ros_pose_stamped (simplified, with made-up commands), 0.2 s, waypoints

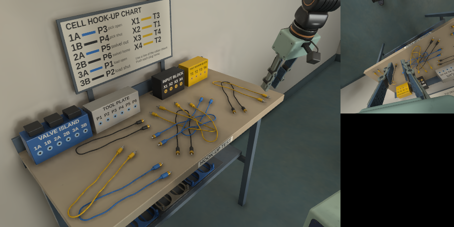R 441 -83 238, 34 -1 -94, 4 100 1, 28. Base. Camera -56 535 620, 74 -38 -55, -48 -88 -4
pose: {position: {x: 0.4415, y: -0.0827, z: 0.2382}, orientation: {x: 0.018, y: 0.985, z: 0.000, w: 0.172}}
gripper: {position: 0.0281}
base: {forward: 0.0000, left: 0.0000, turn_left: 0.000}

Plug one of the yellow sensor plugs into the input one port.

pose: {position: {x: 0.4415, y: -0.0825, z: 0.2383}, orientation: {x: 0.018, y: 0.985, z: 0.000, w: 0.172}}
base: {forward: 0.0052, left: -0.0014, turn_left: 0.008}
